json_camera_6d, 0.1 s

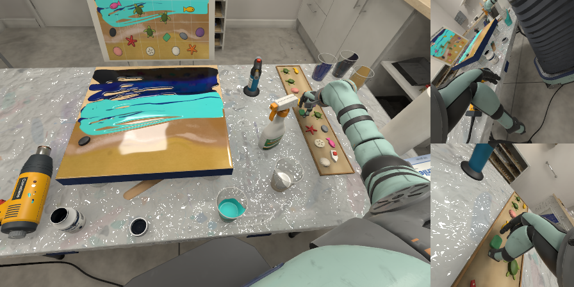R 346 -132 824, -5 57 82, -5 -82 56, 26, tips 13 13 104, 13 66 105, 5 36 62. L -587 348 351, 1 60 80, -66 61 -45, 81, tips 13 16 100, 18 -95 101, 3 -95 102. Base. Head -25 50. Camera 614, 5 -56 -83
{"right": {"position": [0.346, -0.132, 0.824], "rotation": [-0.998, 0.015, -0.068, -0.051, -0.824, 0.565], "gripper": 0.026, "thumb": [0.013, 0.013, 0.104], "index": [0.013, 0.066, 0.105], "middle": [0.005, 0.036, 0.062]}, "left": {"position": [-0.587, 0.348, 0.351], "rotation": [0.755, 0.518, -0.401, -0.655, 0.606, -0.450], "gripper": 0.081, "thumb": [0.013, 0.016, 0.100], "index": [0.018, -0.095, 0.101], "middle": [0.003, -0.095, 0.102]}, "base": [0.000, 0.000, 0.000], "head": [-0.435, 0.874]}

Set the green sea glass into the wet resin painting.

{"right": {"position": [0.347, -0.130, 0.826], "rotation": [-0.998, 0.015, -0.067, -0.050, -0.824, 0.564], "gripper": 0.026, "thumb": [0.013, 0.013, 0.104], "index": [0.013, 0.065, 0.105], "middle": [0.005, 0.036, 0.062]}, "left": {"position": [-0.587, 0.348, 0.351], "rotation": [0.755, 0.518, -0.402, -0.655, 0.607, -0.450], "gripper": 0.081, "thumb": [0.013, 0.017, 0.100], "index": [0.018, -0.095, 0.101], "middle": [0.003, -0.095, 0.102]}, "base": [0.000, 0.000, 0.000], "head": [-0.432, 0.873]}
